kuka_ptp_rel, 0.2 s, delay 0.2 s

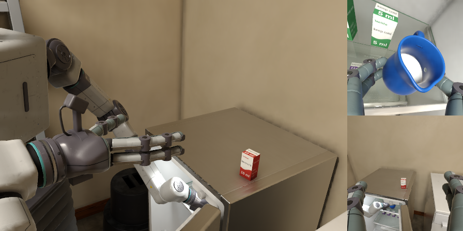R joints 24 47 -11 128 -88 40 -120, 494 -82 1163, 51 86 -7, 86 -50 4, 126, tips 0 -75 146, 12 74 147, -12 74 147. L joints 26 40 -62 64 -35 -41 -125, 614 425 573, 74 35 -57, 62 -69 37, 65, tips 0 42 145, 12 -37 146, -12 -43 147. Torso joints 232. Camera 644 -471 1370, -22 89 -39, 97 25 1

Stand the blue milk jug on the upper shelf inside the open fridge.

L: PTP_REL {A1 0.05, A2 -0.51, A3 -0.12, A4 -1.16, A5 -0.78, A6 0.46, A7 0.84}
L: GRIP(50.2)
